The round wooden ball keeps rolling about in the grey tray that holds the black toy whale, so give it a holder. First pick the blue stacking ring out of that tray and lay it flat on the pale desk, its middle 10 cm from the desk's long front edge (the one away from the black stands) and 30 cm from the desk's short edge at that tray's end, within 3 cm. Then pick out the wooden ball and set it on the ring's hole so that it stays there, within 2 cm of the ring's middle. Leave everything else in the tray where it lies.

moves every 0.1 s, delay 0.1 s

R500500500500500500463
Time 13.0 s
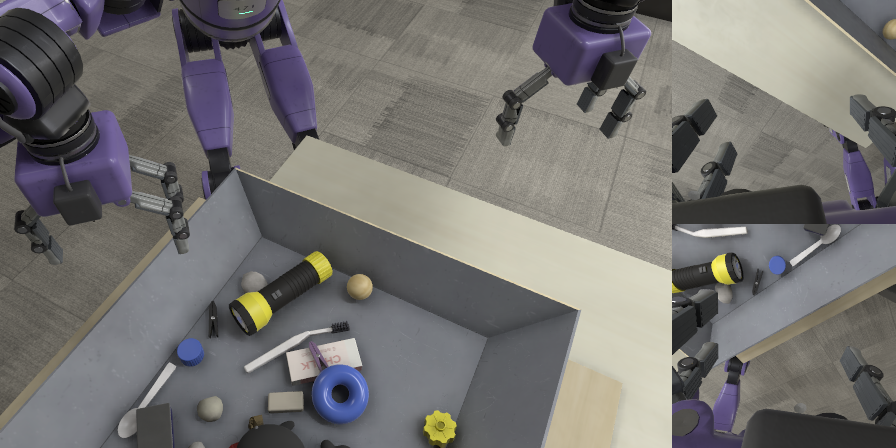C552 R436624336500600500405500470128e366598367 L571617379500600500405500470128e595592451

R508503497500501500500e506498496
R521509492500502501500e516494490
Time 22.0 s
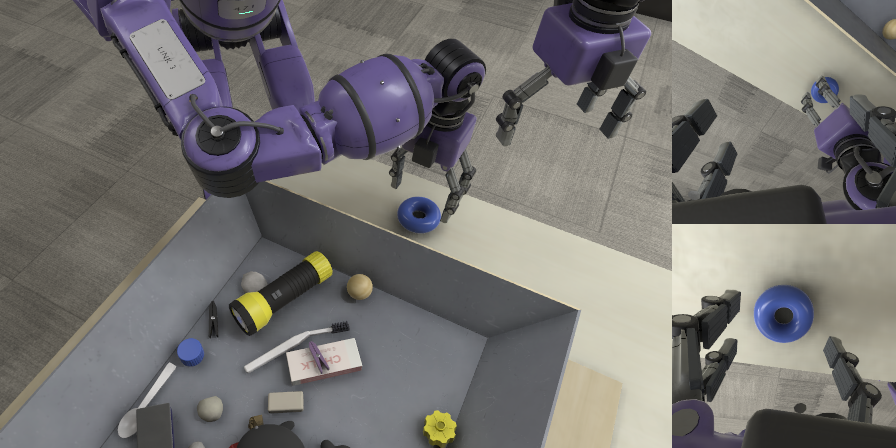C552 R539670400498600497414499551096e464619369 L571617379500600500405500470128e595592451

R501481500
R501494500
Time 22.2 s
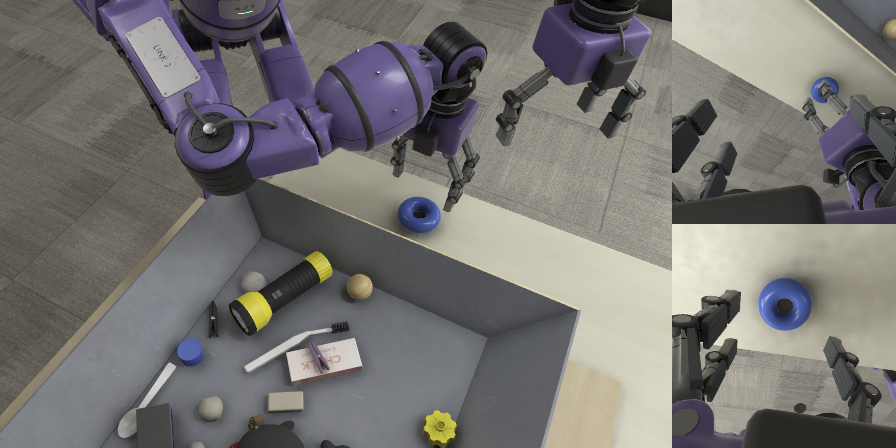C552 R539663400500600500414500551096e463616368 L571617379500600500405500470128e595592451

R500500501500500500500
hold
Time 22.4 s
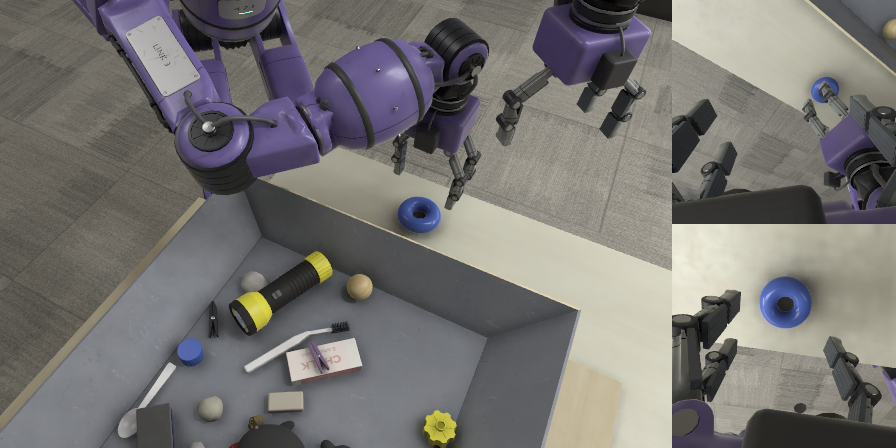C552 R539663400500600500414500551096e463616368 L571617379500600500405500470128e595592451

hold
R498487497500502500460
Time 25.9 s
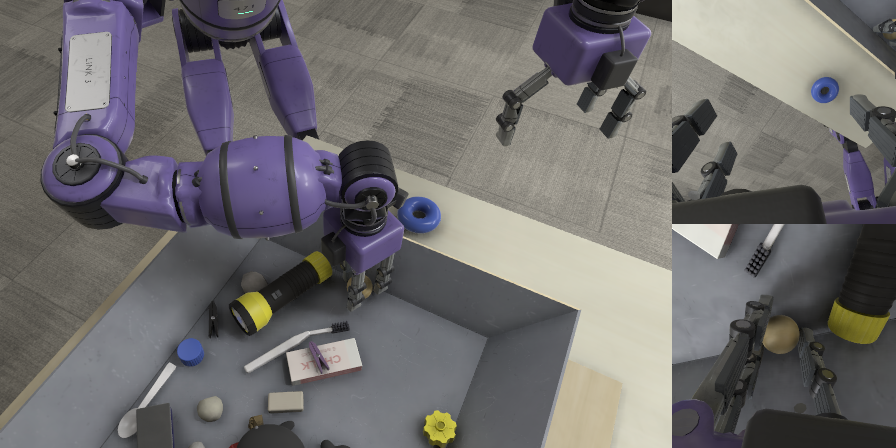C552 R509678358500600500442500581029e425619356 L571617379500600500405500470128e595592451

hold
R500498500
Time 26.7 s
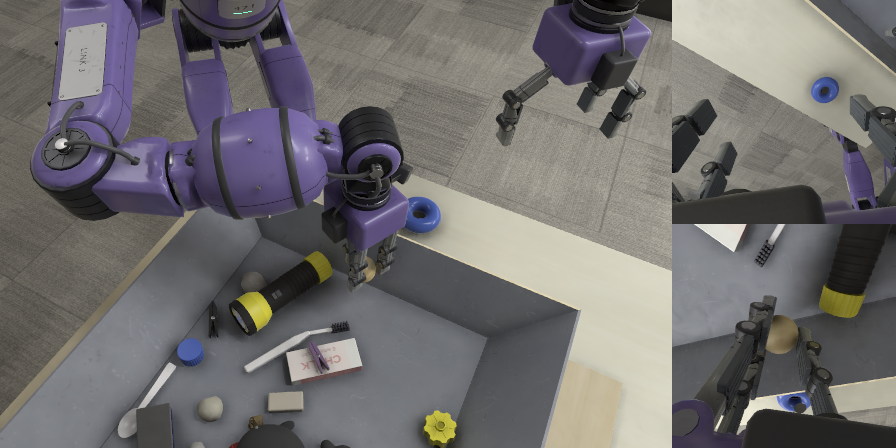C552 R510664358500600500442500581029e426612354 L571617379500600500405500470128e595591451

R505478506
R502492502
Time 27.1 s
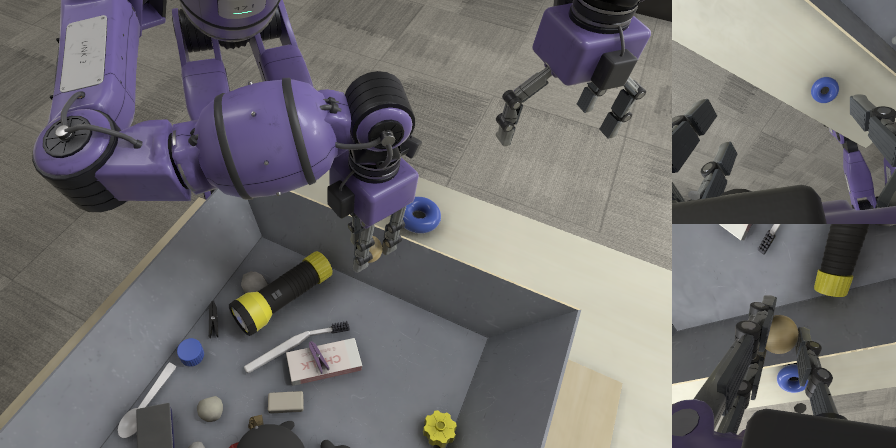C552 R512656361500600500442500581029e429608354 L571617379500600500405500470128e595591451

R507490511
R516480524e521498503
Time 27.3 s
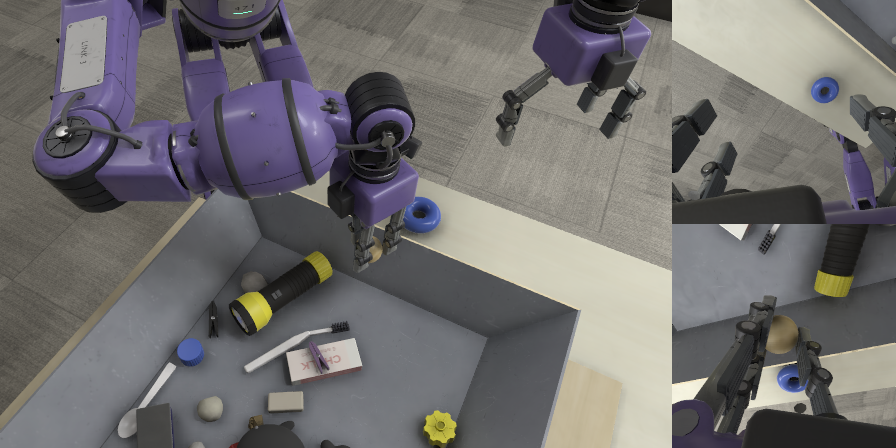C552 R513654362500600501442500581029e430607354 L571617379500600500405500470128e595591451

R524480535e533505507
R528488542e540510511
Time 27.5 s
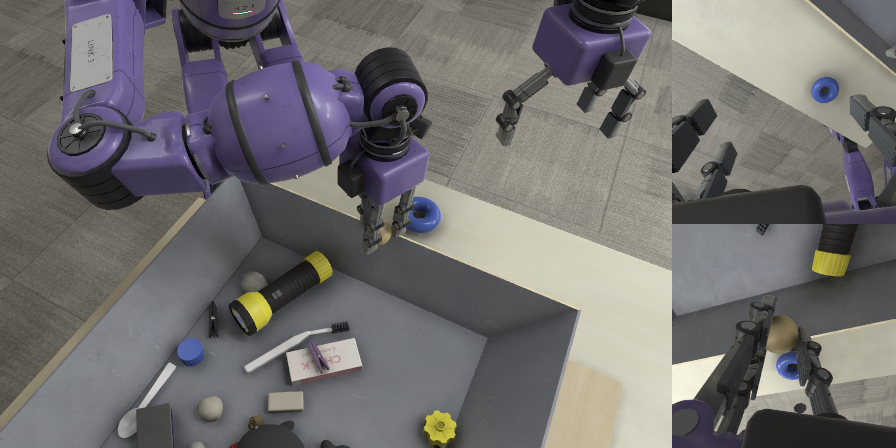C552 R518649370500600500442500581029e437608355 L571617379500600500405500470128e595592451

R531495545e543514515
R531500545
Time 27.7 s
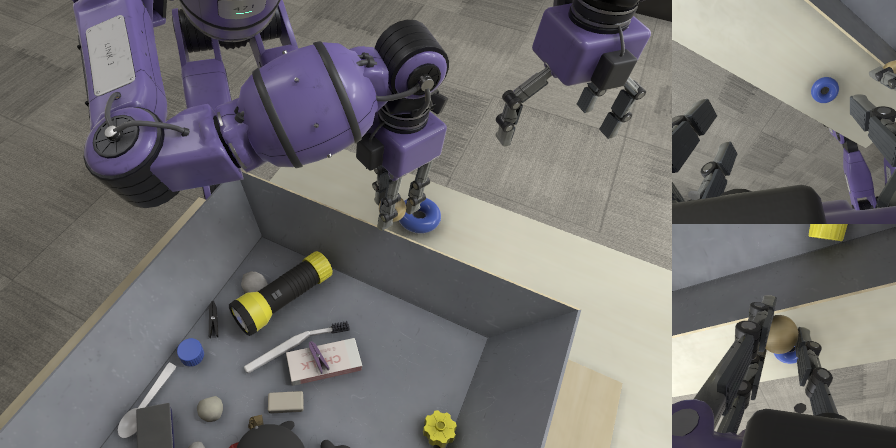C552 R524648380500600500442500581029e446611359 L571617379500600500405500470128e595592451

R530509544
R527518540500500499490
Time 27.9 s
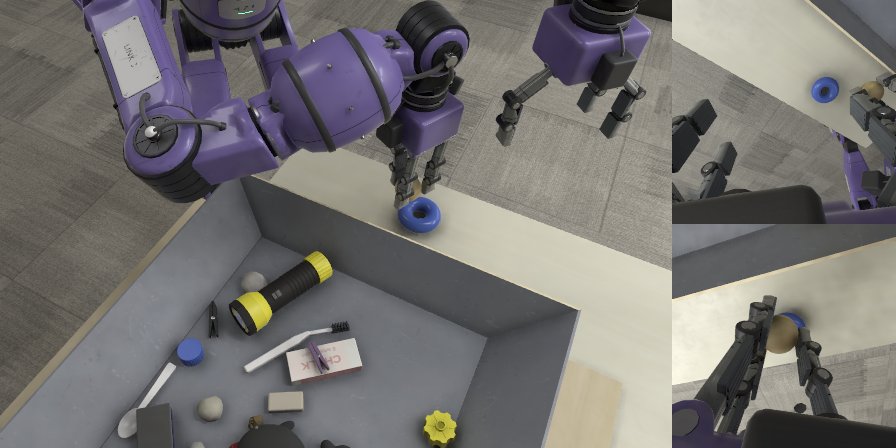C552 R531650389499600500442500581029e455612363 L571617379500600500405500470128e595592451

R521530531e520511513
R513538520
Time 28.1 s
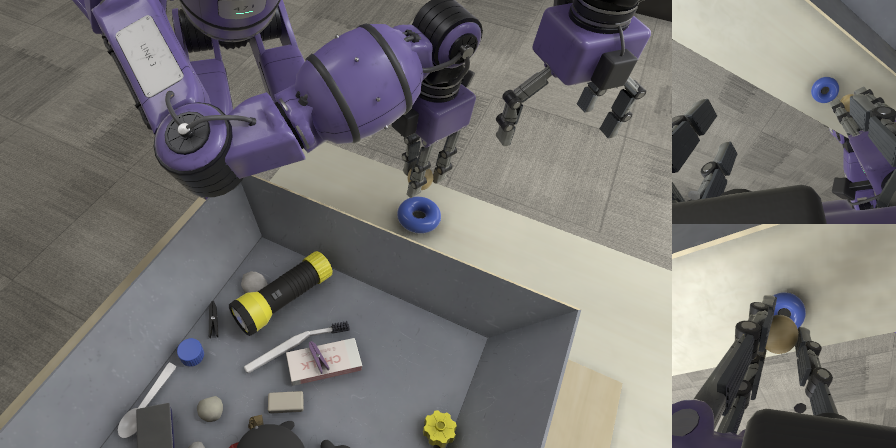C552 R536656397499600500442500581029e460615366 L571617379500600500405500470128e595592451

R507539510
R503536504
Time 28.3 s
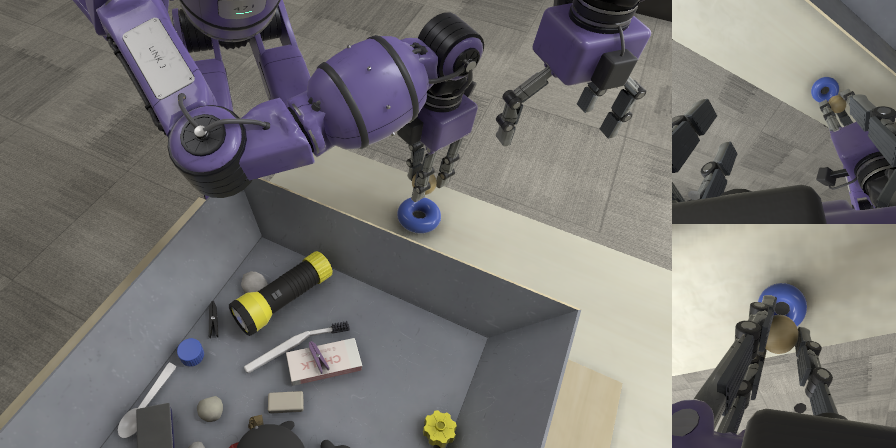C552 R537662399500600500442500581029e461617367 L571617379500600500405500470128e595592451

R500530501
R500525501
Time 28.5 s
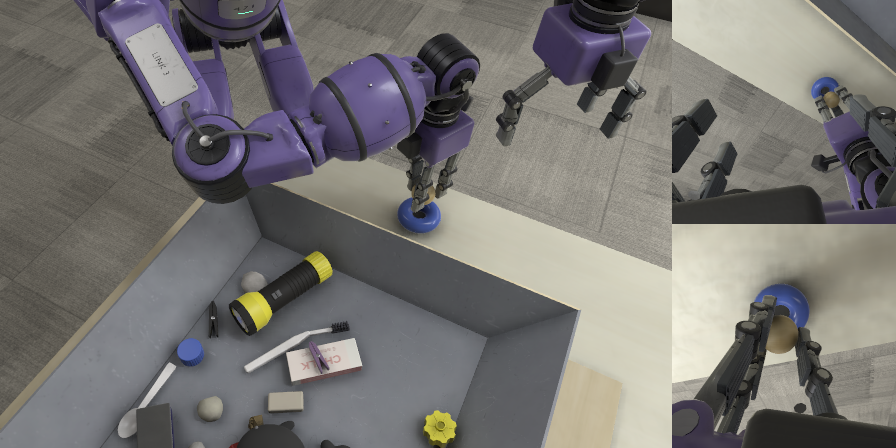C552 R538670400500600500442500581029e461621368 L571617379500600500405500470128e595592451

R500519501
R500513500
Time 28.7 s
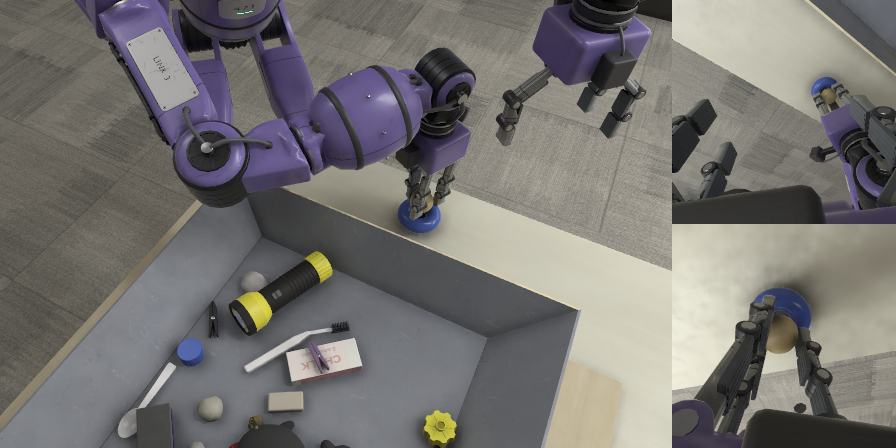C552 R538675400500600500442500581029e460624369 L571617379500600500405500470128e595592451

R500506500
hold
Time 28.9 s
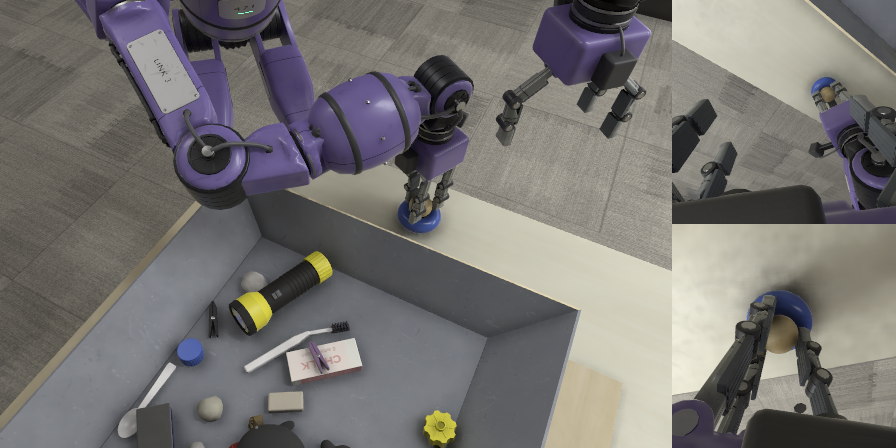C552 R538677400500600500442500581029e459626370 L571617379500600500405500470128e595592451

hold
hold
R500500500500500500531
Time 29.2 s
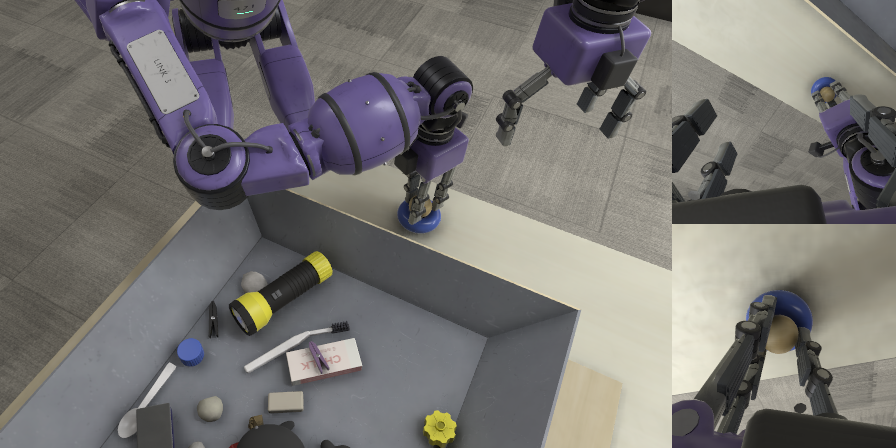C552 R538678400500600500442500581029e459626370 L571617379500600500405500470128e595592451

hold
hold
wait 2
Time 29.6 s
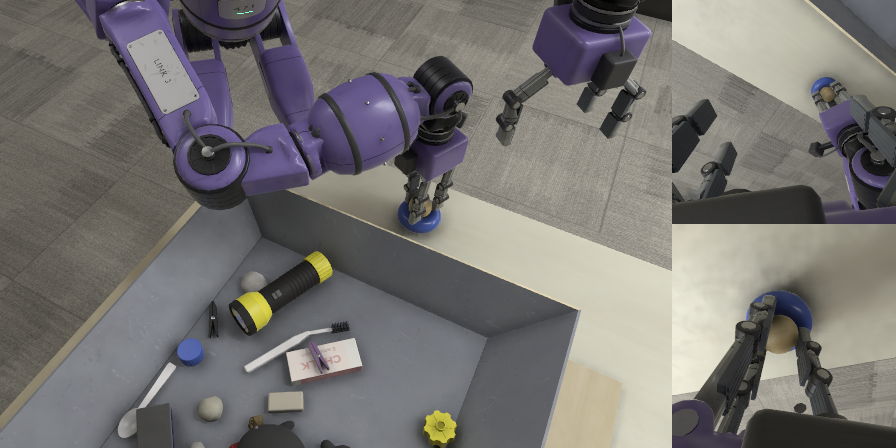C552 R538678400500600500442500581033e459626370 L571617379500600500405500470128e595592451

hold
hold
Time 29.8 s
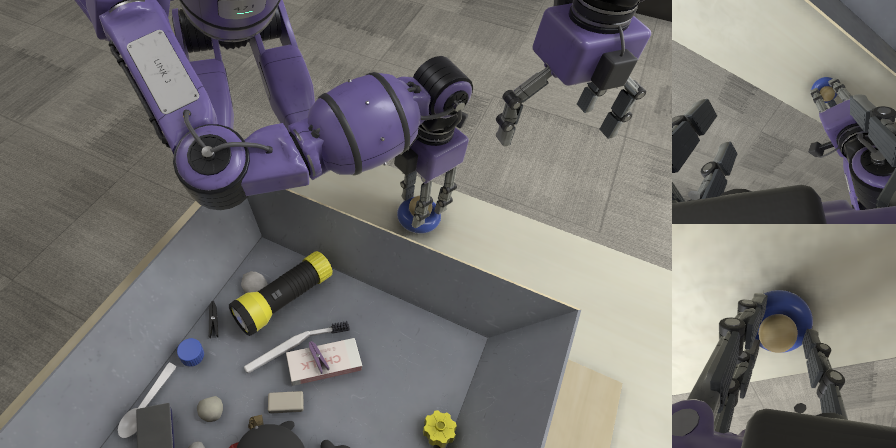C552 R538677400500600500442500581060e459626370 L571617379500600500405500470128e595592451

hold
R500498500
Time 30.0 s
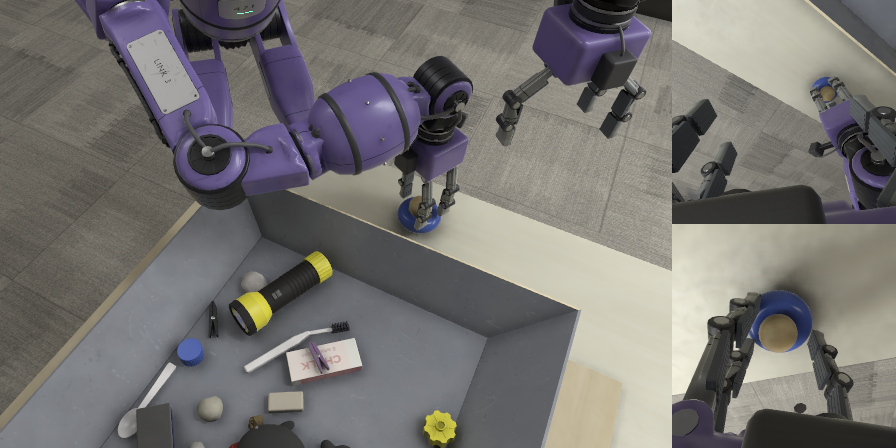C552 R538677400500600500442500581060e459626370 L571617379500600500405500470128e595592451

R500488500
R500476500
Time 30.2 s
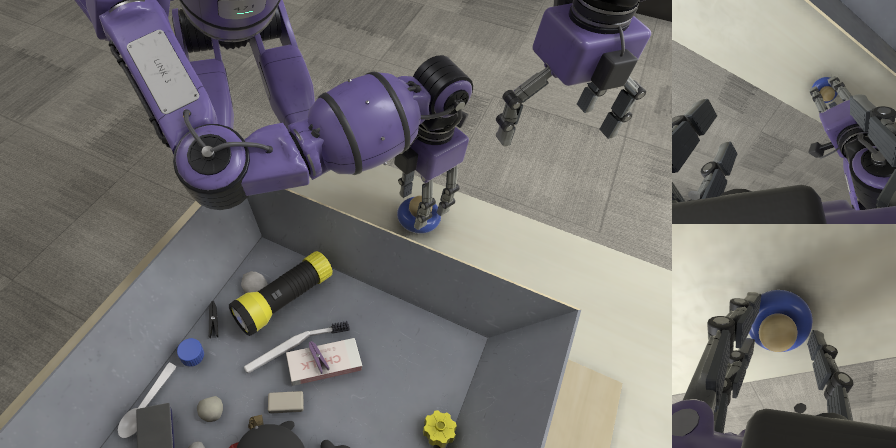C552 R538677400500600500442500581060e459626370 L571617379500600500405500470128e595592451

R500466499e505480495
R500460500e507480497
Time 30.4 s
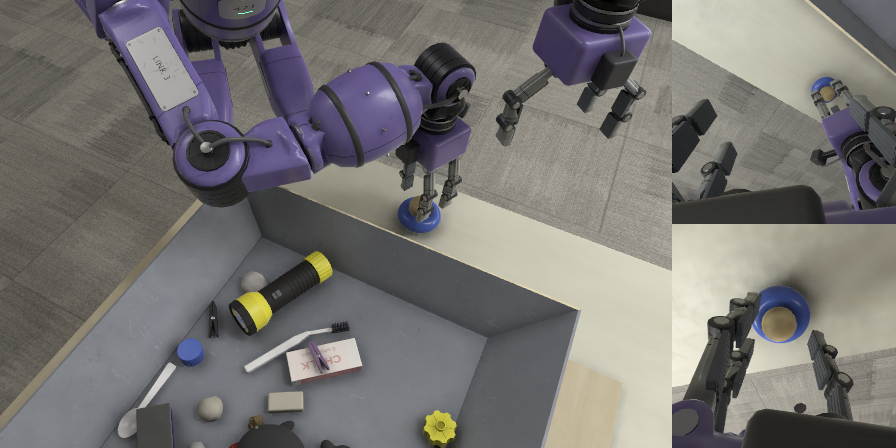C552 R538668400500600500442500581060e460622368 L571617379500600500405500470128e595592451

R500459500e508489501
R500462500e510496504
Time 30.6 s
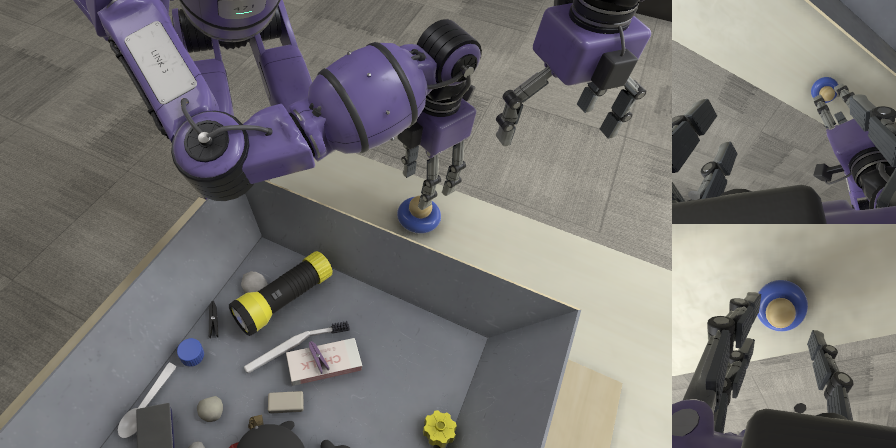C552 R538659400501600500442500581060e462619368 L571617379500600500405500470128e595591451

R500468500e510498505
R500476500e509497505
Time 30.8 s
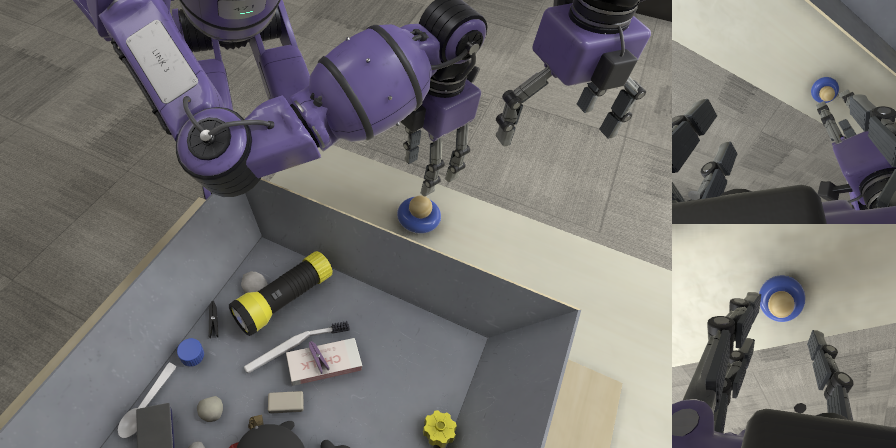C552 R538653400501600500442500581060e463619369 L571617379500600500405500470128e595592451

R500487500e505498503
hold
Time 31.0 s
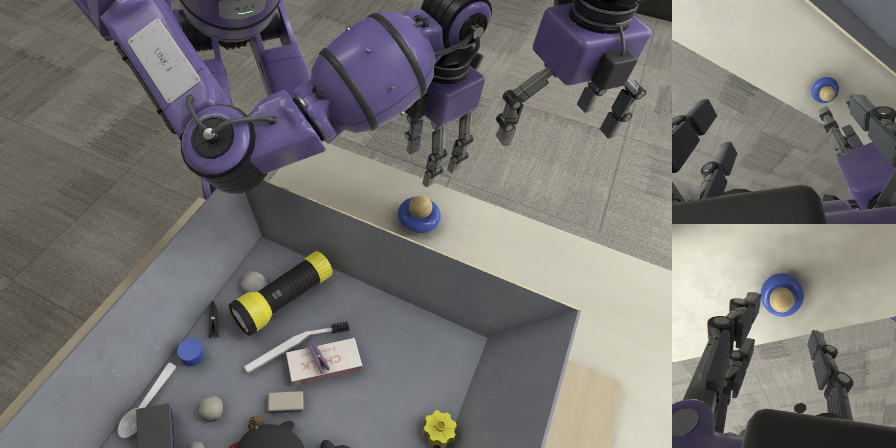C552 R538648400501600500442500581060e465618370 L571617379500600500405500470128e595592451

hold
hold
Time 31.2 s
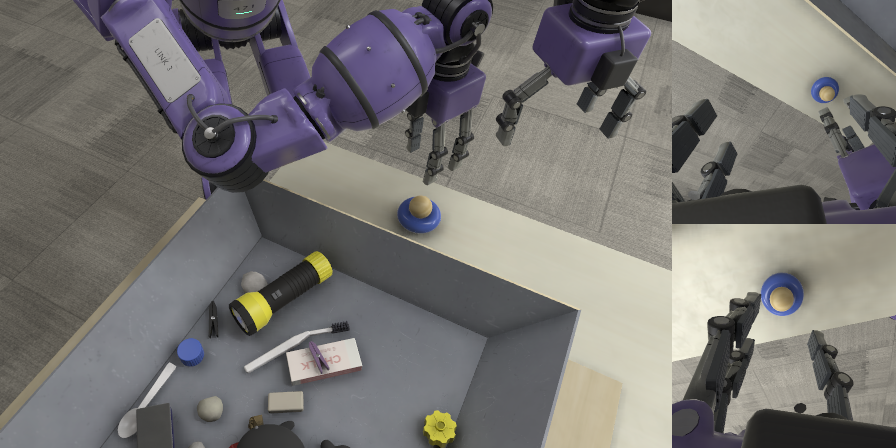C552 R538648400500600500442500581060e465618370 L571617379500600500405500470128e595592451

hold
hold
